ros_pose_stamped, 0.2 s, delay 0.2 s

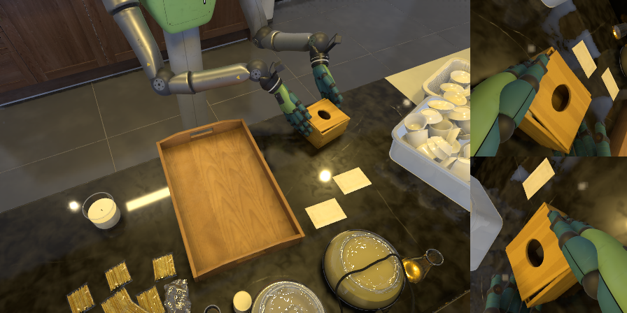R 618 197 95, 28 92 -27, 73 -39 -55, 30, tips 56 104 74, 27 143 98, 4 154 101, -17 145 97, -40 123 85. L 621 215 94, 40 -87 -27, -68 -48 55, 30, tips 55 -104 74, 27 -144 97, 4 -154 101, -18 -145 97, -40 -123 85. Camera 1123 -419 816, -50 31 -81, 52 85 0
right_pose: {position: {x: 0.6181, y: 0.1973, z: 0.0951}, orientation: {x: -0.755, y: -0.257, z: -0.355, w: 0.488}}
right_gripper: {position: 0.0297}
right_thumb: {thumb_x: 0.0556, thumb_y: 0.1038, thumb_z: 0.0744}
right_index: {index_x: 0.0272, index_y: 0.1431, index_z: 0.0976}
right_middle: {middle_x: 0.0045, middle_y: 0.1539, middle_z: 0.1014}
right_ring: {ring_x: -0.0173, ring_y: 0.1452, ring_z: 0.0972}
right_little: {little_x: -0.0398, little_y: 0.1226, little_z: 0.0849}
left_pose: {position: {x: 0.6210, y: 0.2146, z: 0.0943}, orientation: {x: 0.770, y: -0.210, z: 0.387, w: 0.463}}
left_gripper: {position: 0.0299}
left_thumb: {thumb_x: 0.0555, thumb_y: -0.1039, thumb_z: 0.0741}
left_index: {index_x: 0.0266, index_y: -0.1436, index_z: 0.0971}
left_middle: {middle_x: 0.0041, middle_y: -0.1542, middle_z: 0.1010}
left_ring: {ring_x: -0.0176, ring_y: -0.1449, ring_z: 0.0968}
left_little: {little_x: -0.0398, little_y: -0.1226, little_z: 0.0849}

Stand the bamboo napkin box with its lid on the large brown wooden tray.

right_pose: {position: {x: 0.6166, y: 0.2092, z: 0.1002}, orientation: {x: -0.754, y: -0.258, z: -0.354, w: 0.489}}
right_gripper: {position: 0.0292}
right_thumb: {thumb_x: 0.0559, thumb_y: 0.1044, thumb_z: 0.0746}
right_index: {index_x: 0.0263, index_y: 0.1448, index_z: 0.0952}
right_middle: {middle_x: 0.0045, middle_y: 0.1531, middle_z: 0.1023}
right_ring: {ring_x: -0.0174, ring_y: 0.1447, ring_z: 0.0979}
right_little: {little_x: -0.0399, little_y: 0.1226, little_z: 0.0849}
left_pose: {position: {x: 0.6217, y: 0.2020, z: 0.0985}, orientation: {x: 0.768, y: -0.212, z: 0.384, w: 0.467}}
left_gripper: {position: 0.0288}
left_index: {index_x: 0.0267, index_y: -0.1444, index_z: 0.0951}
left_middle: {middle_x: 0.0042, middle_y: -0.1530, middle_z: 0.1029}
left_ring: {ring_x: -0.0177, ring_y: -0.1450, ring_z: 0.0972}
left_little: {little_x: -0.0399, little_y: -0.1226, little_z: 0.0849}
